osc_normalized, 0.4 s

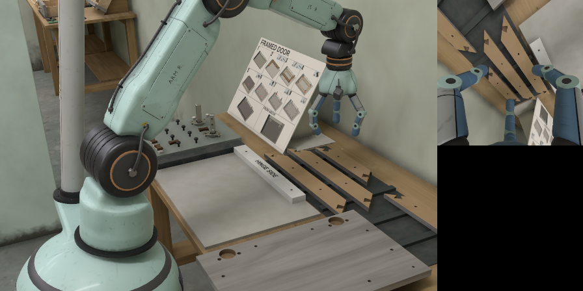R 528 79 183, 0 1 -100, -42 91 1, 86, tips 0 -51 147, 44 25 147, -44 25 147. Base. Camera -208 -932 699, 35 84 -41, 91 -41 -5

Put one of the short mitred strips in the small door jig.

[0.020, 0.014, -0.012, 0.000, 0.000, 0.055, -0.21, 0.000, 0.000, 0.000, 0.000, 0.000, 0.000, 0.000, 0.000, 0.000, 0.000, 0.000, 0.000]
